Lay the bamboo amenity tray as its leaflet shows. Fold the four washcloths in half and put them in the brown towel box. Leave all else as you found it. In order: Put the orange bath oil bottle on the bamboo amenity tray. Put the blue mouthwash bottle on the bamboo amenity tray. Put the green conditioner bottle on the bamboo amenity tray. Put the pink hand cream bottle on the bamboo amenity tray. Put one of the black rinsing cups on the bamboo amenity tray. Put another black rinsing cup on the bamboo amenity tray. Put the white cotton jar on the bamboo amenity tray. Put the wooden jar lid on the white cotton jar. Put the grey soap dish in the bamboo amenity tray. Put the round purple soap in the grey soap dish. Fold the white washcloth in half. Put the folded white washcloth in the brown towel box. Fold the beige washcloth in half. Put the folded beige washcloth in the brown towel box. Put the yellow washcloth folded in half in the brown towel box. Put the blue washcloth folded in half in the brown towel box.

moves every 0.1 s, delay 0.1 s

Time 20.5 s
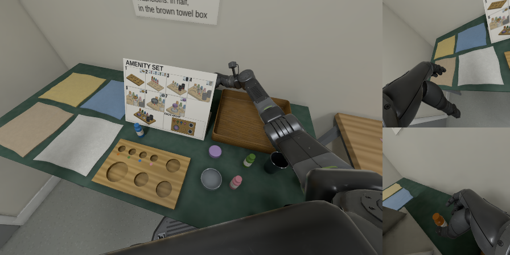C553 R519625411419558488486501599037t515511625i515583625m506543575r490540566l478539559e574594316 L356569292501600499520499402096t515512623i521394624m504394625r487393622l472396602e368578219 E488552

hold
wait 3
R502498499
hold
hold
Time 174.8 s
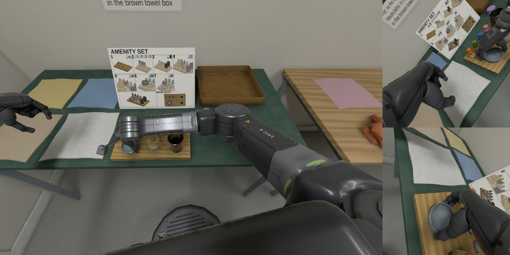C553 R435641333502600499425503566073t515497625i524585626m505585626r490543556l478542551e531585319 L377595327501600499461499408027t515482624i516424625m506457574r490460566l479461560e369578236 E488552

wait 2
Rm501489498
R501499500t500510502i499495500m500495500
Rt500499500i500501500m499500500
Rm500501500
Rt500499500i500502500m500502500
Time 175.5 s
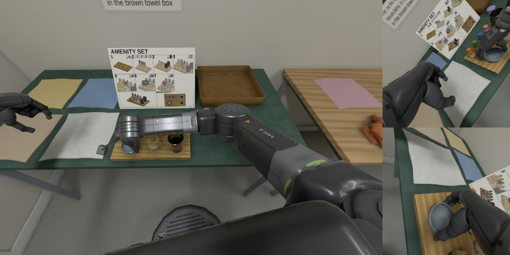C553 R435641333502600499425503566076t515495625i524586626m505586626r490543556l478542551e531585319 L377595327501600499461499408027t515482624i516424625m506457574r490460566l479461560e369578236 E488552

Rt500499500i500502500m500502500
Rt500498500i500504500m500504500
Rt500494499i500514500m500513500r500500503l500499501
Ri500515499m501517499r500500504l500498505
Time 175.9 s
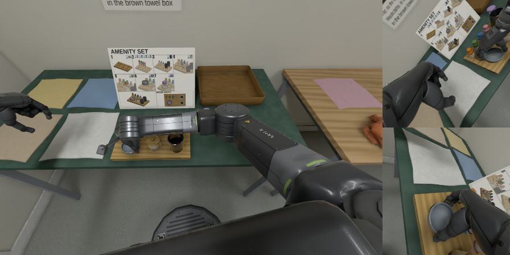C553 R435641333502600498425503566082t514493624i524590626m505589626r490543556l478542551e531585319 L377595327501600499461499408027t515482624i516424625m506457574r490460566l479461560e369578236 E488552

Rm501513499r500496505l500499504
Ri500504499r500498505l500500505
Rr500500503l501499504
Rt501500500r500501503l501499504
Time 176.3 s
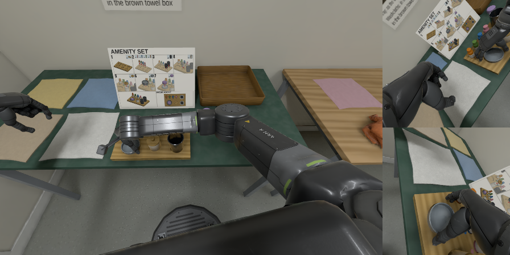C553 R435641333502600498425503566096t514488623i524604625m506604625r490540562l478540556e531585319 L377595327501600499461499408027t515482624i516424625m506457574r490460566l479461560e369578236 E488552

Rt501501500r500500502
hold
Rr500499501l500500501
Rr500499501
hold
Rr500500501
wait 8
